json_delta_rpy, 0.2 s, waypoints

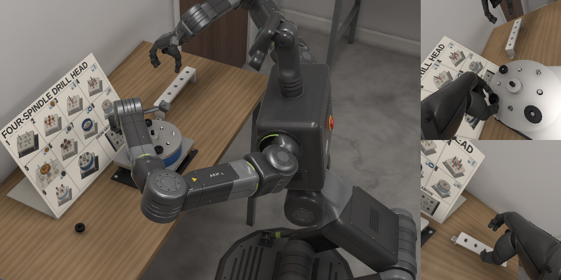R 471 -198 182, 0 1 -100, 97 -25 0, 59, tips 15 10 124, 24 84 125, 6 84 125, -10 40 66, -22 39 60. L 494 100 129, 0 0 -100, -53 85 0, 12, tips 16 -28 124, 15 -65 126, 7 -44 75, -10 -41 67, -21 -40 60. Camera -45 1357 1391, 17 -71 -68, -97 -23 0

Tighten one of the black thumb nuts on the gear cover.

{"right": {"position": {"x": -0.1, "y": -0.3, "z": -0.1}, "grip": 0.62, "thumb": {"thumb_x": 0.2, "thumb_y": -0.7, "thumb_z": 0.0}, "index": {"index_x": 0.0, "index_y": -0.3, "index_z": 0.0}, "middle": {"middle_x": 0.0, "middle_y": -0.6, "middle_z": 0.0}, "ring": {"ring_x": 0.0, "ring_y": 0.0, "ring_z": 0.1}, "little": {"little_x": 0.1, "little_y": 0.0, "little_z": 0.1}}, "left": {"position": {"x": 0.1, "y": -0.3, "z": -0.1}, "rotation": {"roll": -0.1, "pitch": 0.0, "yaw": 0.0}, "grip": 0.00, "thumb": {"thumb_x": -4.0, "thumb_y": -11.0, "thumb_z": -2.0}, "index": {"index_x": 3.0, "index_y": 10.0, "index_z": -2.0}, "middle": {"middle_x": -0.1, "middle_y": 0.0, "middle_z": -0.3}, "ring": {"ring_x": 0.0, "ring_y": 0.0, "ring_z": -0.8}, "little": {"little_x": 0.4, "little_y": 0.0, "little_z": -0.8}}}
